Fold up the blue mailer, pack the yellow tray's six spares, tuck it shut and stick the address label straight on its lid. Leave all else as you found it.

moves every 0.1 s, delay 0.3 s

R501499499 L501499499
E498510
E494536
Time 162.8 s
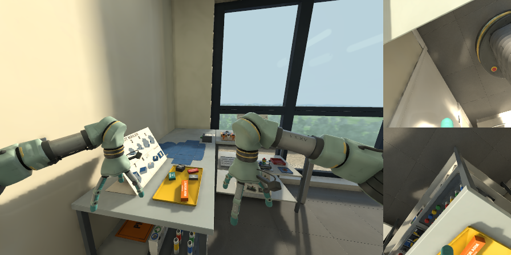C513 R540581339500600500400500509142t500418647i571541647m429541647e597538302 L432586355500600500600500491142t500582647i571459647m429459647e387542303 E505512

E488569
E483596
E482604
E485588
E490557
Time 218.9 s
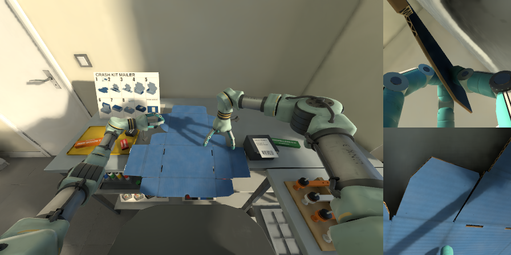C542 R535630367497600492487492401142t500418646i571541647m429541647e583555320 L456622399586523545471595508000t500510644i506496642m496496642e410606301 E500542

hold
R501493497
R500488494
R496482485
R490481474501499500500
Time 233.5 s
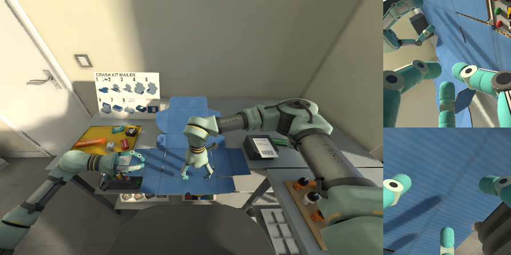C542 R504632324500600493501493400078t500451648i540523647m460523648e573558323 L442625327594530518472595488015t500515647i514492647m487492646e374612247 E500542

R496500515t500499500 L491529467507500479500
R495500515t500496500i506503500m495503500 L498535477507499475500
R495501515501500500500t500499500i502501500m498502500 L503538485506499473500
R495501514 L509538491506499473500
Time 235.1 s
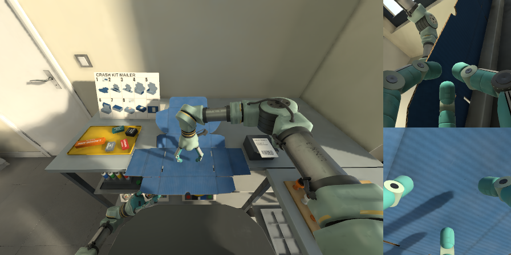C542 R496634345500600496502496400077t500452646i539523646m460523647e560558325 L460650306585451520548587511015t500515647i514492647m487492646e411641235 E500542

R500517500t500504500i499499500m501499500 L521489499
R500516497i503502501 L516487498
Rt500499502 L509484497e506502490
Rt500498502i508504503m494504502 L503480497499496502500e505501479
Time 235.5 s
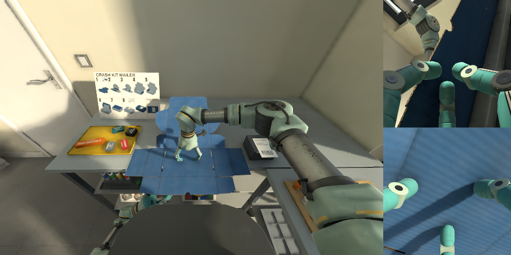C542 R495637348499600497502497400061t500458646i532519645m468519645e559560325 L474648306582446520552584513015t500515647i514492647m487492646e419643234 E500542

Ri509505503m493504502 L501476498499490505500
R501515495t500498502i510506503m492505502 L501473499497484509500m501496501
Rt500497503i511506504m491505503 L501470501496480514500m500495502
Ri513507504m490505503 L500470505493480517500m499492502
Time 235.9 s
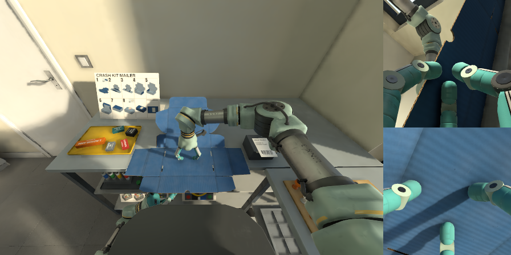C542 R494637350499600500501500400056t500461645i529517644m470517645e559561326 L478643306582446521552584513014t500515647i514493647m486496646e421644232 E500542

Rt500496502i514507504m489506503 L499470510491482520500m497490503
Ri515508504m488506503 L499473515488486522500m496488504
Rt500495502i516508504m488506503 L499474519487489523500m495487504e465488499
Ri515508503 L499478522486493523500m495486504e460490517
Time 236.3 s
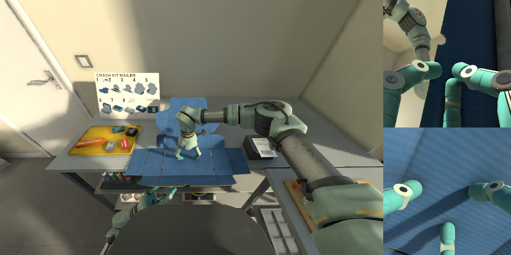C542 R494637350499600499501499400056t500461647i529517645m470518645e558560326 L478635307582460540536592517012t500515647i514493647m489502644e423642216 E500542

Ri516509503m490505502 L499481525486496522500m494487503e465494533
Rt500495501 L499486528485500521500m493490503e468496547
Rt500494501i516509502 L500491529485502521500m493493502
Ri517510502 L499497529486504520500m493498502
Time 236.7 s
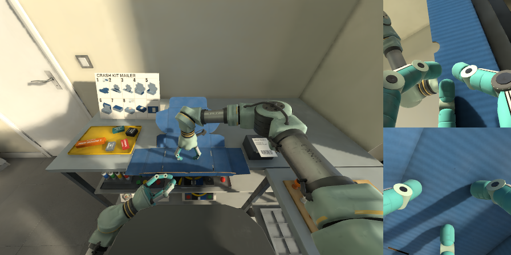C542 R495637350499600500501500400061t500461647i532518646m465520647e558561327 L478628313583489555509599506013t500515646i514493647m490492646e413638213 E500542

Rt500494501 L499502528487506520500m493501502
R501517495i517510502 L498504524489506517500m496504501
Rt500494501 L498504520490506515500m499505500
Ri517511502 L498504512493504510500t500502501m503505499
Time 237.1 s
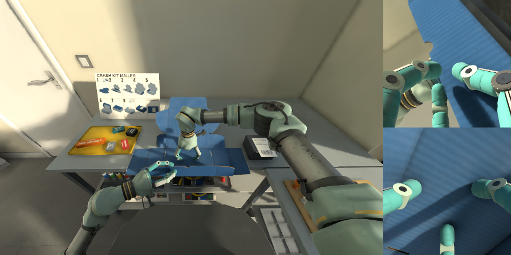C542 R495637350499600499501499400063t500461647i534519646m465520647e558561327 L478624322582518554484598491019t500515646i514493647m486482648e403637230 E500542

Lm504506498
Rt500493501 Lt500503501m504506498
Lm503506498
Lt500504502m503506498
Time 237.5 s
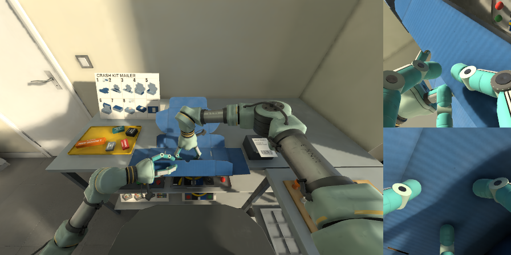C542 R494637350499600499501499400064t500460646i535519646m465520647e558561327 L478625328581538545466592482019t500514646i514493647m482486649e397633248 E500542

Rm491505501 Lm503507498
Ri515511502 L500503500t500504502m504508498
L500503500499500500500m504508497
Rm492505501 L501502495502498496500t500504502m505508497
Ri515511502m493504501 L501501488505496489500m505509496
